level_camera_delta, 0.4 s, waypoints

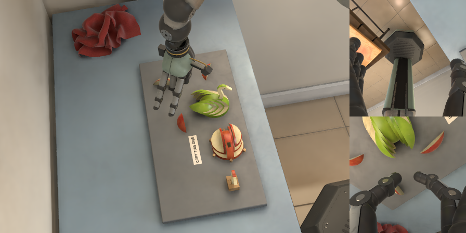R -68 1156 856, 1 100 0, -50 0 -87, 17, tips 0 -18 145, 23 98 133, 0 17 146, -23 98 133. L 308 937 271, 0 100 0, -82 0 57, 126, tips 0 76 145, 23 -74 147, 0 -74 147, -23 -74 147. Base. Camera 1270, -6 84 54, 100 8 0

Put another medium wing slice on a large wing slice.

R472521553497465501501t500500500i500505495m500500500r500505495 L500500500 B500500500
